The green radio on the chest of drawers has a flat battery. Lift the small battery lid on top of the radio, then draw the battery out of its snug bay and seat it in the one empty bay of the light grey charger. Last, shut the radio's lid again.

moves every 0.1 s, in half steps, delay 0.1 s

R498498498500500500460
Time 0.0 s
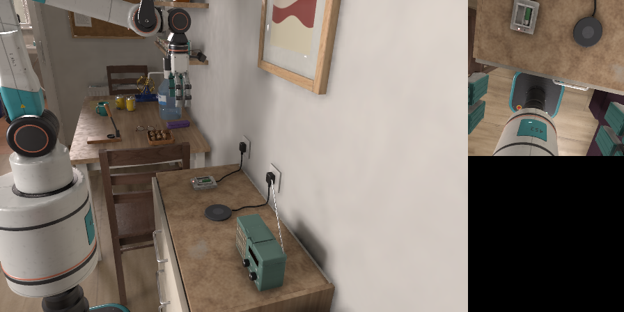C524 R455574519500600500533500405120e345487475

R501500490500496498460
R505502478498492494460
R510506461495486490460
R517512447493478486460
R521514439493474484460
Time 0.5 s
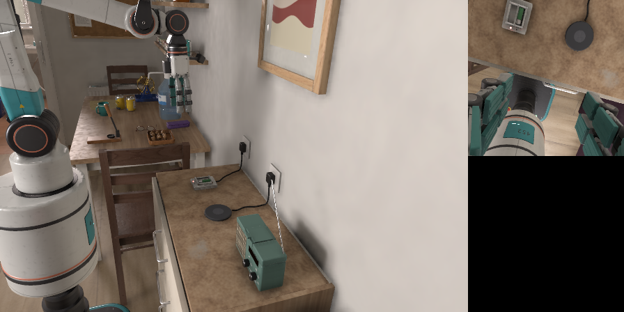C524 R457576514505600498540496409080e343487475

R522514433491472482460
R522514429489470481460
R522516429489470479500
R524516429491470478460
R524516429491470480460
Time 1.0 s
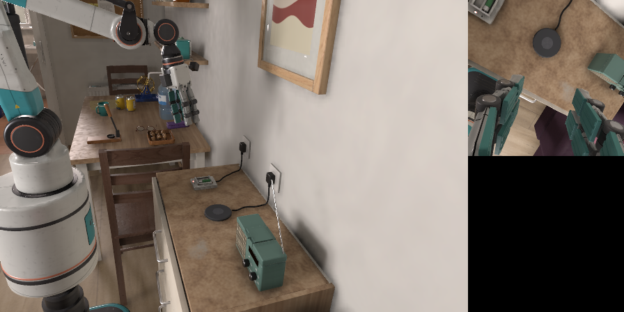C524 R464581495523597494562480424045e336488475

R524514431489470481472
R524514431489470481500
R522514431489470481500
R522516431491470480500
R522516431491470480500
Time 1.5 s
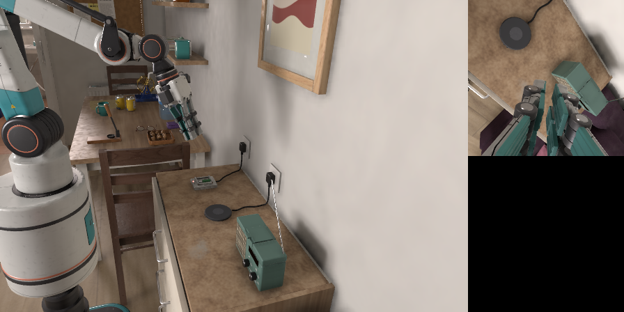C524 R471586477542591495576462447010e332488478

R524514429489470481500
R522514431489470479500
R522514431491470480500
R522514431491470480500
R524516431489472481500
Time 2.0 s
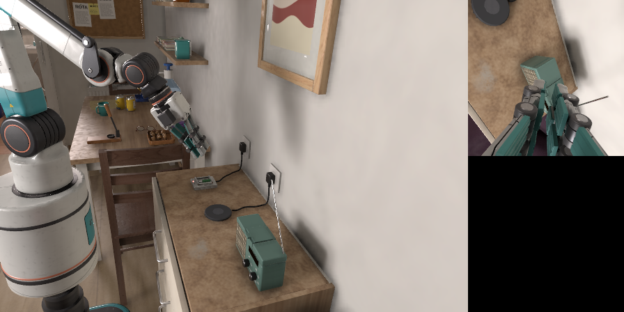C524 R478591458558582503579445474010e337488482

R522516431489472481500
R522514433491470480500
R522514433491470482500
R522516431489470483500
R520514435489472483500
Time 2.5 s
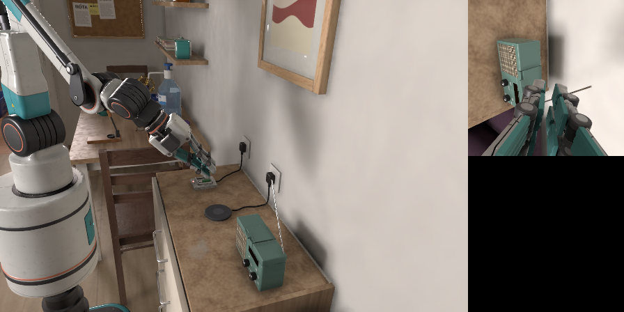C524 R485596439569570515571430501010e354487477

R519512441491474482500
R513510451493478486500
R510508463493484490500
R505504480496490494500
R500500494
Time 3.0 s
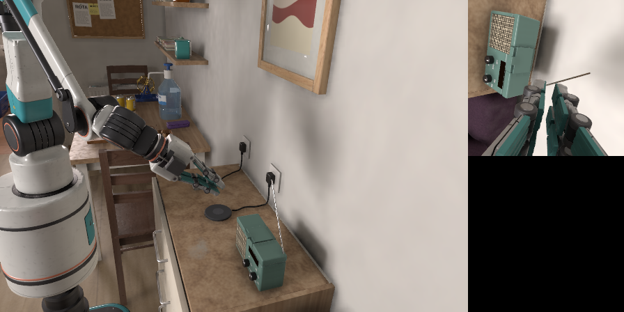C524 R490599425574562526559422520010e370489465

hold
hold
hold
hold
hold
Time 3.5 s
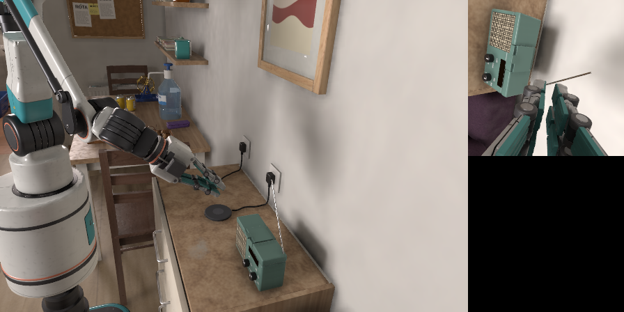C524 R490600425574562526559422520010e371489463

R496494502
hold
hold
R496496502
hold
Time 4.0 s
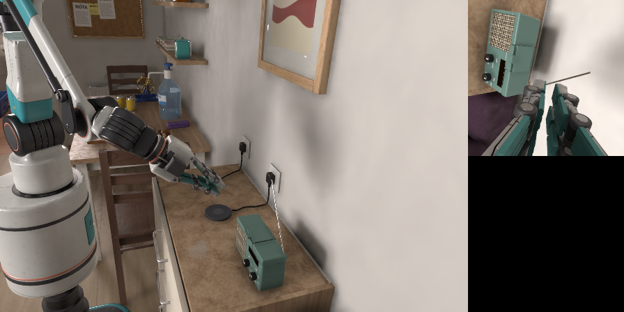C524 R490599425574562526559422520010e371489464

hold
R498504502e502508500
R498516500e502520500
R498528500e500532500
R496538502e502540498
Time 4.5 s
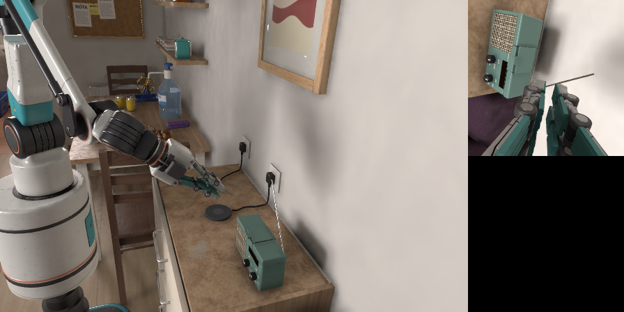C524 R490602425574562526559422520010e371491464

R496548502e506544496
R498546500e506544496
R498542500e504542498
R496538502e502540500
R496534502e498540502
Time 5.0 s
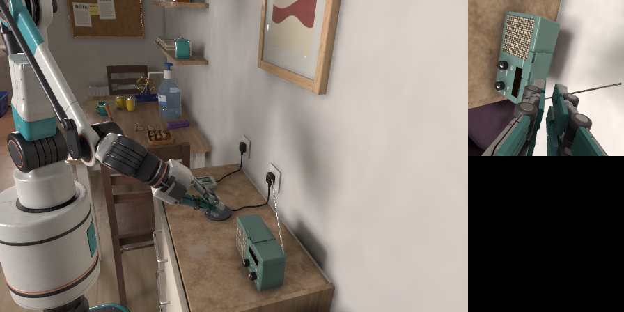C524 R490615425574562526559422520010e372503463

R496538502e500542500
R498540500e502542500
R498538500e502540500
R498536502e500540500
R496536502e498540502
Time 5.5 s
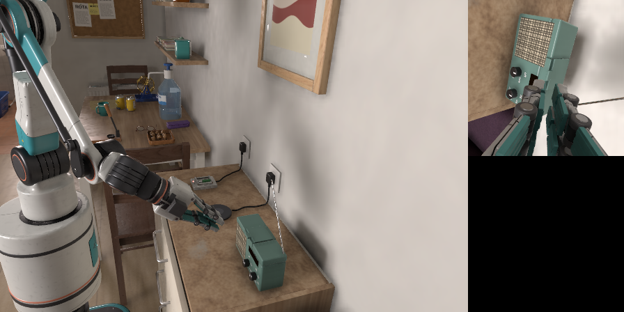C524 R490627425574562526559422520010e372514463

R496532500e498540502
R498536500e498540502
R498536502e500540500
R498530502e496540504
R496520502e490534507
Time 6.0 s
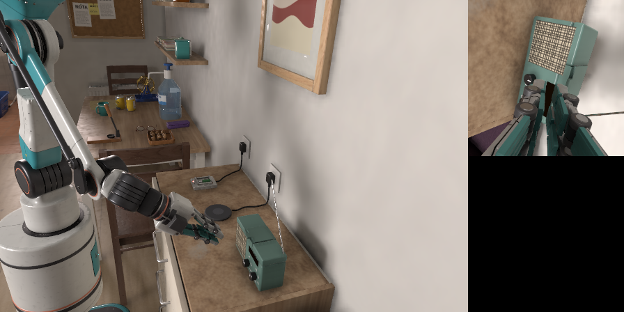C524 R490637425574562526559422520010e372525463

R496508500e496518504
R498500500
hold
R498500502
hold
